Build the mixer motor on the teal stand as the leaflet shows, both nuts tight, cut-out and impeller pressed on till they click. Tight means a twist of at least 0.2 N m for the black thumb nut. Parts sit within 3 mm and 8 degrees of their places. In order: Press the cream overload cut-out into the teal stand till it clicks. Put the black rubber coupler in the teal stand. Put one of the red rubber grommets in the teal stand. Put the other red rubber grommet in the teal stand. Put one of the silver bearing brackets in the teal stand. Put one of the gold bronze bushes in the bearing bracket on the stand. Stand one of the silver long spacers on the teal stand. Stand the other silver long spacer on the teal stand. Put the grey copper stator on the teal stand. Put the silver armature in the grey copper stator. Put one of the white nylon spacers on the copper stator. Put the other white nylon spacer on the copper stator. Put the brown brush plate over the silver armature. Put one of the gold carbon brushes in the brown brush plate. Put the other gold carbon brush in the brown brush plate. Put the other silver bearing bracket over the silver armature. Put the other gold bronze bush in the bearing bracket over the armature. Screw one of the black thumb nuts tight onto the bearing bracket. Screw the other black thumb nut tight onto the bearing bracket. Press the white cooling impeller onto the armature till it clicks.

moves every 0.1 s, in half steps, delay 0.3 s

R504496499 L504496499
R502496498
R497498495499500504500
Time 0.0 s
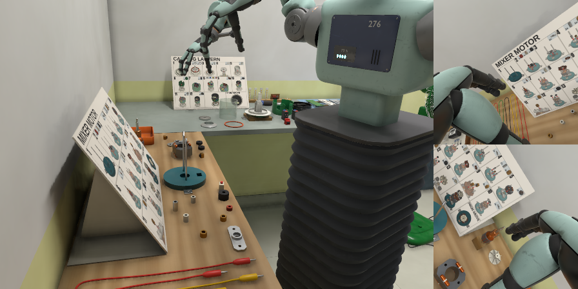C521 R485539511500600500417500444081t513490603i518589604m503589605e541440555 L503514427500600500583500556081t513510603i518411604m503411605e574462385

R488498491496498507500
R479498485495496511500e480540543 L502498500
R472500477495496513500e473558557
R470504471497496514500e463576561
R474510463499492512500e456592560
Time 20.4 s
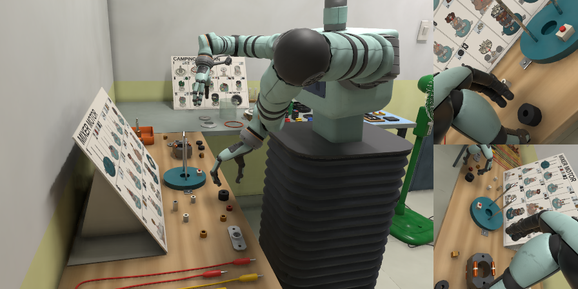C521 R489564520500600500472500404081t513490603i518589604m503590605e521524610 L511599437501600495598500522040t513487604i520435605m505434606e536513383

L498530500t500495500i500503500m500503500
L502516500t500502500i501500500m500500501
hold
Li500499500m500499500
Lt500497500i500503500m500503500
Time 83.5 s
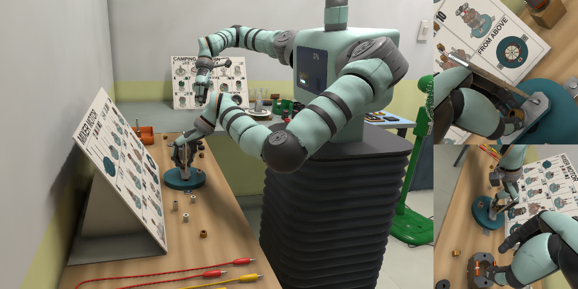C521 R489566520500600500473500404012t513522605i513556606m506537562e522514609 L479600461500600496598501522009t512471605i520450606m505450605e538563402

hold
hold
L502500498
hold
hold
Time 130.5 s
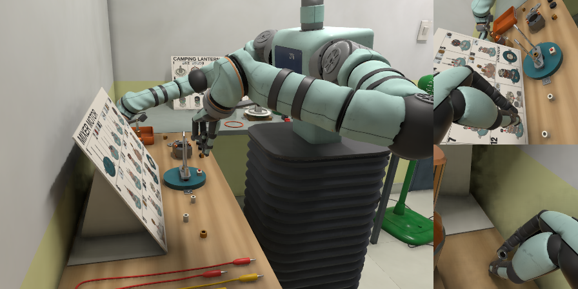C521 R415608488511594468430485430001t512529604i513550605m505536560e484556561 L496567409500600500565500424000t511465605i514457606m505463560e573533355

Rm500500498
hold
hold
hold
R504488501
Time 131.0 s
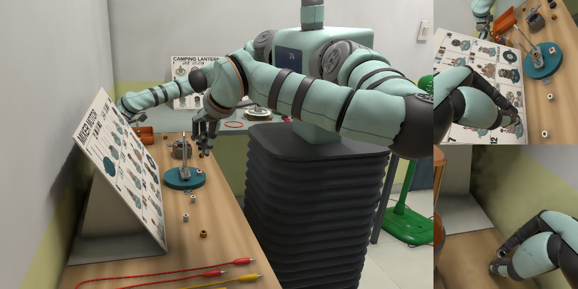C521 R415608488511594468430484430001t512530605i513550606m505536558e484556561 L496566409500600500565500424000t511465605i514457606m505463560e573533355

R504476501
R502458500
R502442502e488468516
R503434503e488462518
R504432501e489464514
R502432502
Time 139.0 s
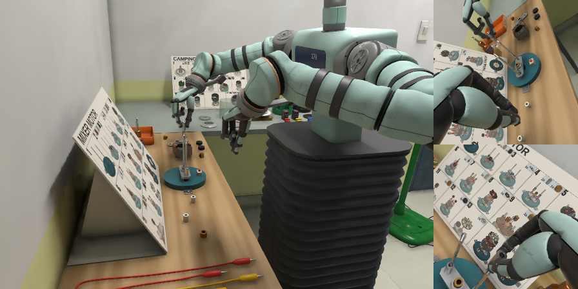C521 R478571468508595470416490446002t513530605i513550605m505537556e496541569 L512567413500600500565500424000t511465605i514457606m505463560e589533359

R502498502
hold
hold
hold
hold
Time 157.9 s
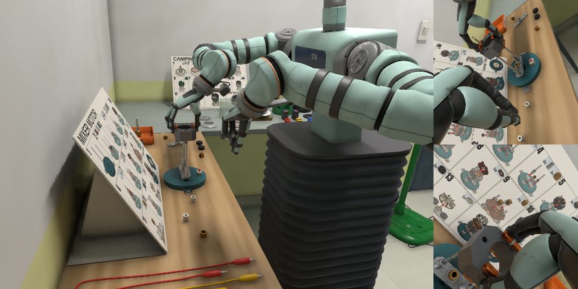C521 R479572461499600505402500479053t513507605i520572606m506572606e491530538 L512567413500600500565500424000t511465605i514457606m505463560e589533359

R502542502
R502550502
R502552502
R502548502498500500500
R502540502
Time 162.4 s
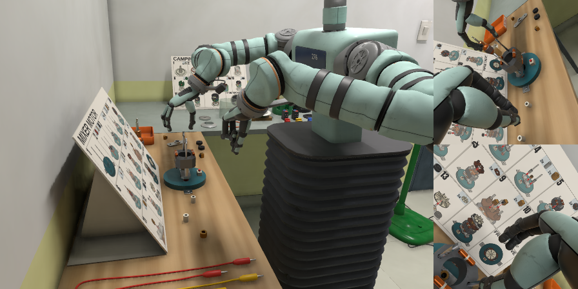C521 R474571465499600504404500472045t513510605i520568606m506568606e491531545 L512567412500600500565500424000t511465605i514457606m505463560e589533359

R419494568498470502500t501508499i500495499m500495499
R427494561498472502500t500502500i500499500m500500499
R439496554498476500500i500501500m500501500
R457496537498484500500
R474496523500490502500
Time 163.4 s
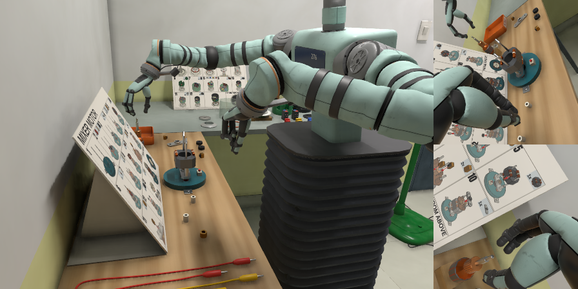C521 R440569492500600500424500435033t513517605i520562605m506562605e495534571 L512567413500600500565500424000t511465605i514457606m505463560e589533359

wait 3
R497510495t500501500i500499500m500499500
R492524490t500505500i500498500m500498500
R494538492t500502500
R498546498500500500500t500503500
R502548500t500507498i500496499m500496499
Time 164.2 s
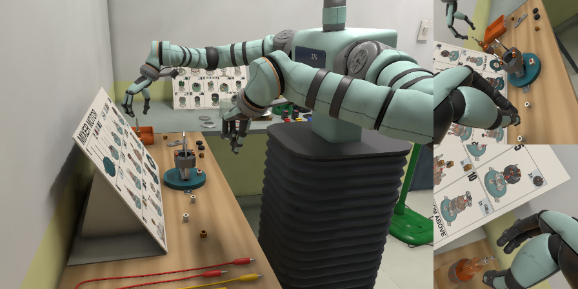C521 R439571491500600500424500435033t513517605i520562605m506562605e494535570 L512566413500600500565500424000t511465605i514457606m505463560e589533359

R504546501t500502500i500499500m500499500
R502534502t500506499i500497500m500497499
R502522502t500497501i500500501m500501501
hold
Ri500501500
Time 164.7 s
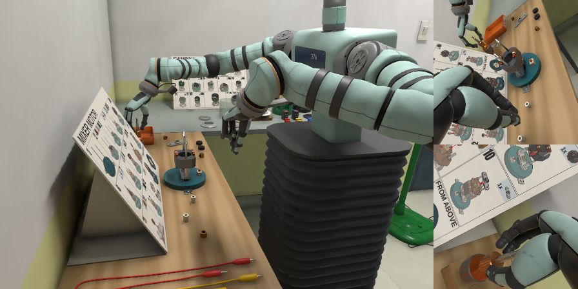C521 R438584490500600500424500435023t513523604i520558605m506558605e496542568 L512566413500600500565500424000t511465605i514457606m505463560e589533359

Rt500502500i500497500m500497500
Rt500505500i500494500m500494500
hold
Rt500505500i500494500m500494500
Rt500499500i500494500m500499500
Rt500505499i499497499m500497499
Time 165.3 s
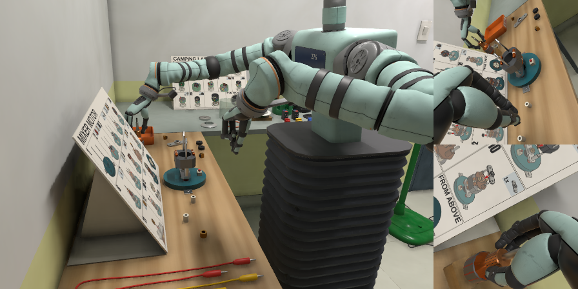C521 R438586490500600500424500435023t513522605i520557605m506557606e496543568 L512567413500600500565500424000t511465605i514457606m505463560e589533359

Rt501511497i499496498m499495498
Rt501517495i499495498m499494497
Ri499494498
Ri499493498m500492497
hold
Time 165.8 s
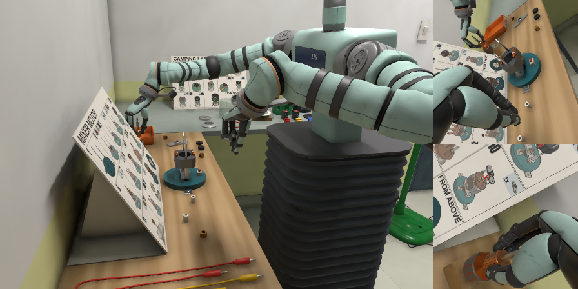C521 R438586490500600500424500435017t513524605i520552606m506553606e496543568 L512567413500600500565500424000t511465605i514457606m505463560e589533359

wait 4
R502482502
R502464502
R502446500
R504434501
R504430501
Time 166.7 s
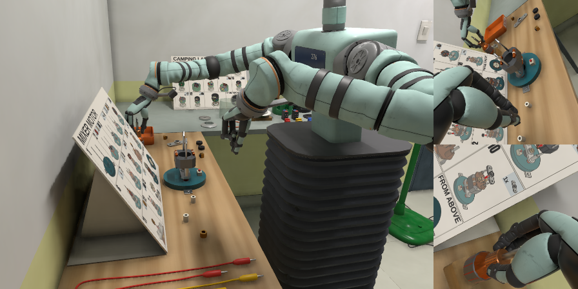C521 R438586490500600500424500435015t513525604i520552606m506553606e496543568 L512567413500600500565500424000t511465605i514457606m505463560e589533359

R502432502
R502434500
R509438496
R533452481
R558468462
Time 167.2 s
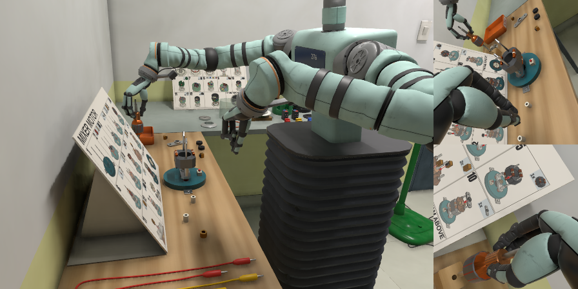C521 R438569490500600500424500435015t513525604i520552606m506553606e494535569 L512566413500600500565500424000t511465605i514457606m505463560e589533359

R575478449
R582484445
R582484445
R584486445
R584484445
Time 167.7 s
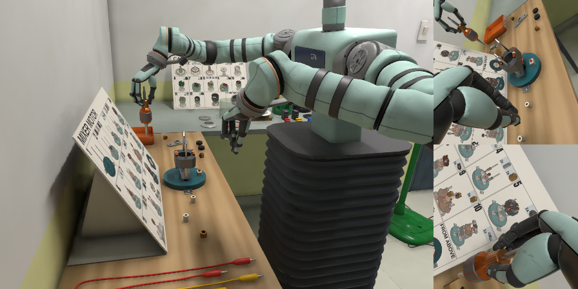C521 R449559482500600500424500435015t513525604i520552606m506553606e492529566 L512566413500600500565500424000t511465605i514457606m505463560e589533359

R582488445500498498500
R570500452t502514496i498492498
R556510463
R533516483
R511516498
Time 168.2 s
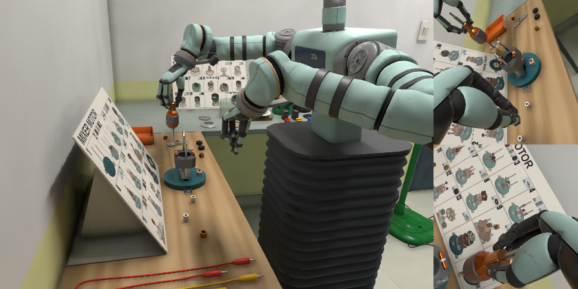C521 R472556466500600500424500435015t513525604i520552606m506553606e490525555 L512567413500600500565500424000t511465605i514457606m505463560e589533359

R503508503
R502500502
R502496502
hold
hold
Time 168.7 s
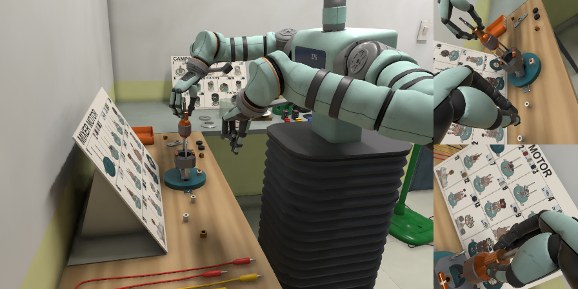C521 R479561461500600501424501435015t513525605i520552606m506553606e490527550 L512567413500600500565500424000t511465605i514457606m505463560e589533359

hold
hold
hold
hold
hold
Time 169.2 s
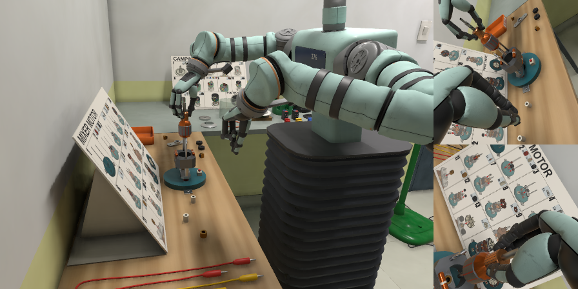C521 R479561461500600501424501435015t513525605i520552606m506553606e490527550 L512567413500600500565500424000t511465605i514457606m505463560e589533359

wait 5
R502504502
R502514502
R501528504498500502500
R501536504
R503538503
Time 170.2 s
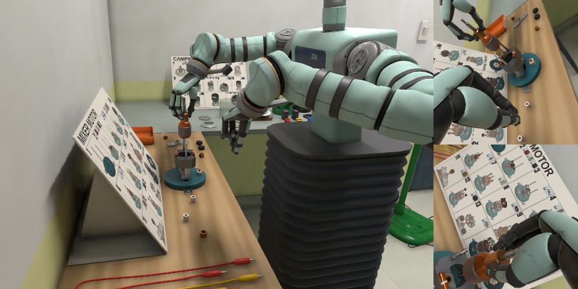C521 R479562461500600501424501435015t513525605i520552606m506553606e490527550 L512567413500600500565500424000t511465605i514457606m505463560e589533359

R503534503500500502500
R502524502
R502514502
hold
hold
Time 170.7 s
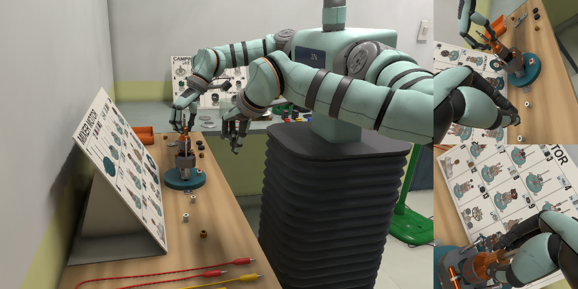C521 R479573461499600500424499435015t513525605i520552606m506553606e491535551 L512567413500600500565500424000t511465605i514457606m505463560e589533359

hold
hold
hold
hold
hold
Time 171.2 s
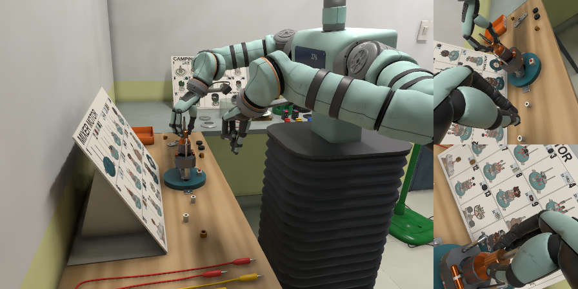C521 R479575461499600500424499435015t513525605i520552606m506553606e492536551 L512567413500600500565500424000t511465605i514457606m505463560e589533359

hold
Rt500514496i499492497
hold
hold
hold
hold
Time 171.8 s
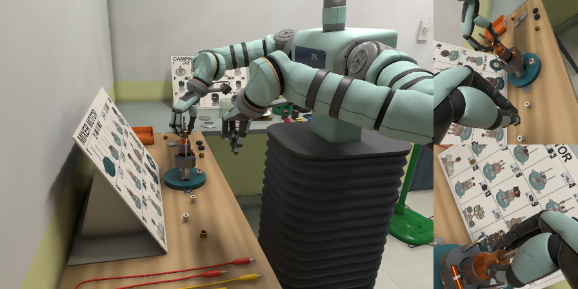C521 R479575461499600500424499435015t513525605i520552606m506553606e492536551 L512567413500600500565500424000t511465605i514457606m505463560e589533359

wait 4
R504496501
R504496501498500500500
R503496503
R501498504
R502502502
R502502502
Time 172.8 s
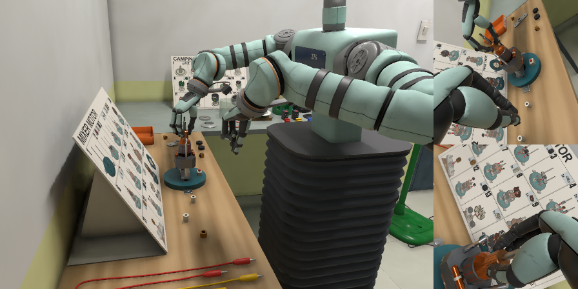C521 R479575461499600499424499435015t512524605i520551606m506553606e492537551 L512567413500600500565500424000t511465605i514457606m505463560e589533359

hold
R503496503
hold
Rt502515496
hold
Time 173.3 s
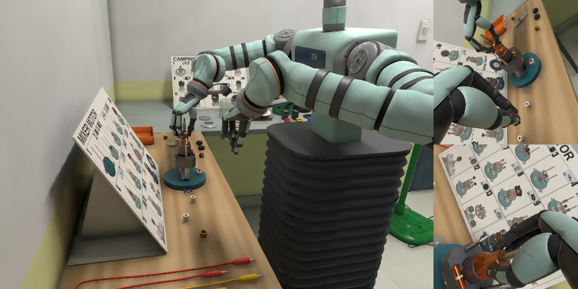C521 R479576461499600499424499435015t512524605i520551606m506553606e492537552 L512567413500600500565500424000t511465605i514457606m505463560e589533359

hold
hold
hold
hold
hold
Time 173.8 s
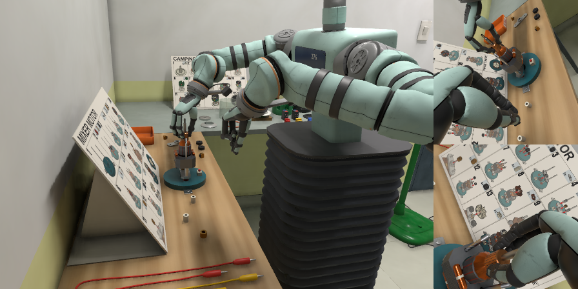C521 R479576461499600499424499435015t513525605i520551606m506553606e492537552 L512567413500600500565500424000t511465605i514457606m505463560e589533359

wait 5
R502498502
R504500501
R504504501
R502506502
R502508502
R502506502
R502504502
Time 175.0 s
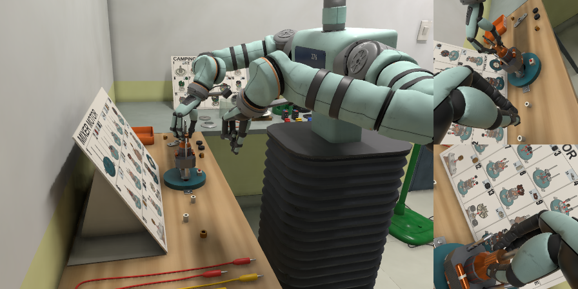C521 R479578461499600499424499435015t513525605i520551606m506553606e492538552 L512567413500600500565500424000t511465605i514457606m505463560e589533359

hold
R503500503
R503502503
R502500502
hold
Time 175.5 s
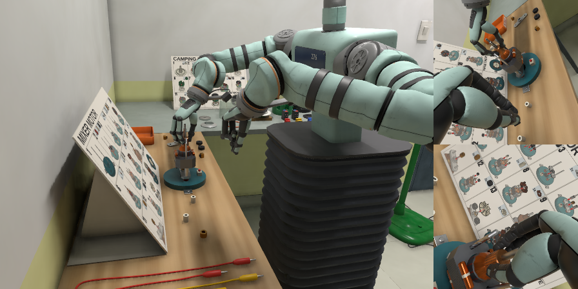C521 R479580461499600499424499435015t513525605i520551606m506553606e493540552 L512567413500600500565500424000t511465605i514457606m505463560e589533359

hold
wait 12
R502498502
R502500502
R502504502
R502506502
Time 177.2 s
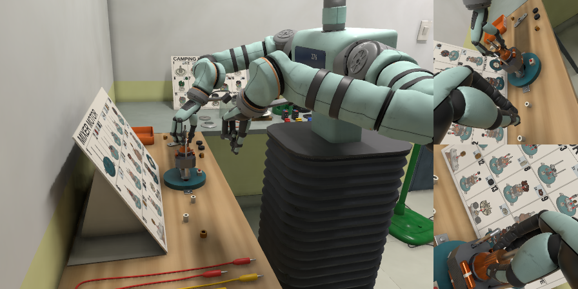C521 R479581461499600499424499435015t513525605i520551606m506553606e493541552 L512567413500600500565500424000t511465605i514457606m505463560e589533359

R502504502
R502502502t501511497i499495498m500495498
R503500503t500504499i500498499m500498499
Rt500499500i500501500m500501500
Rt500499500i500501500m500501500
